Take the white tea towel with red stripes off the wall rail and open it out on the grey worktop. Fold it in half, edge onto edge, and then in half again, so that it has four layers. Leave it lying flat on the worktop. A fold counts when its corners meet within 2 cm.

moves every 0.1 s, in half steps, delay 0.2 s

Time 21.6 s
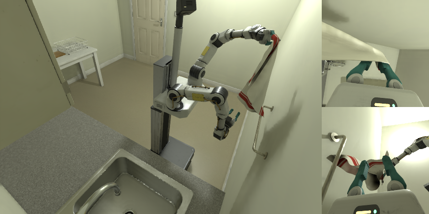C541 R637683460559444558431502572032e584636431 L644563453500493400500400507001e611601567

R498460532521508479500e493526479
R497472522514506484500e494520485
R496484512507502491500
hold
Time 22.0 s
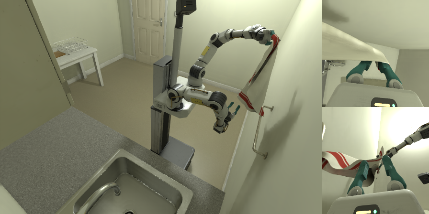C541 R637674467551426544435500576032e582641427 L644563453500493400500400507001e611601567

L496498499
R498500502500500500500
hold
hold
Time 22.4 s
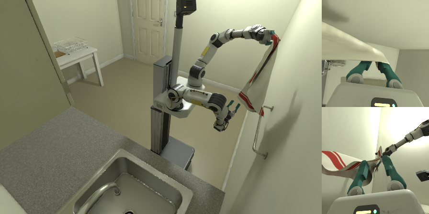C541 R637673468549424542436500577032e582641427 L644563453500493400500400507001e611601567

hold
hold
hold
hold
hold
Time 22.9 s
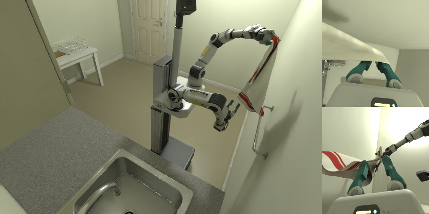C541 R637673468549424542436500577032e583641427 L644563453500493400500400507001e611601567

hold
hold
hold
hold
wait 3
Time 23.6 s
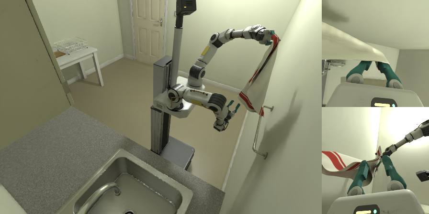C541 R637673468549424542436500577032e583641427 L644563453500493400500400507001e611601567

hold
hold
hold
hold
hold
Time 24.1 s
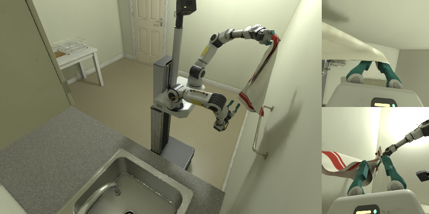C541 R637673468549424542436500577032e583641427 L644563453500493400500400507001e611601567

hold
hold
hold
hold
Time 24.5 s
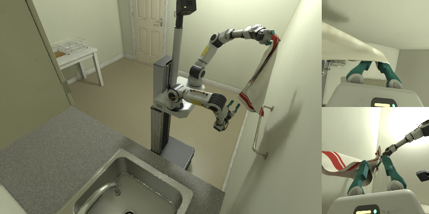C541 R637673468549424542436500577032e583641427 L644563453500493400500400507001e611601567

hold
hold
hold
hold
